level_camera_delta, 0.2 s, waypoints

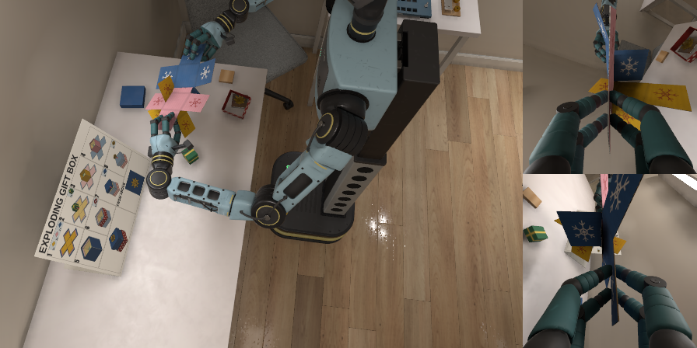R -201 1027 809, -68 18 -71, -34 -94 9, 0, tips 19 -2 129, 19 9 130, -19 8 129, -19 -3 129. L -256 1029 582, -2 13 99, 34 93 -12, 0, tips 19 4 129, 19 -7 130, -19 -5 130, -19 5 130. Base. Camera 2118, 2 93 37, 100 -2 0

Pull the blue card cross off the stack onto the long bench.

R501500507500501500500t499522485i500464471m500465473r500531475 L498499493498500501500t500479486i499535473m499533474r499467475 B500500500
